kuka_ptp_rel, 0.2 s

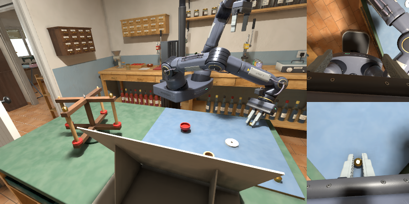R joints -2 79 31 58 -76 96 -30, 569 -136 29, -12 -56 -82, -98 21 0, 17. L joints -46 27 2 60 -15 108 45, 378 -7 469, 0 0 -100, 0 -100 0, 110. Torso joints 593. Base. Camera 766 -880 459, -74 53 -42, 61 79 -7

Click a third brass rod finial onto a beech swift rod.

R: PTP_REL {A1 -0.21, A2 -1.76, A3 0.19, A4 0.98, A5 0.76, A6 0.84, A7 -0.22}
R: GRIP(0.3)
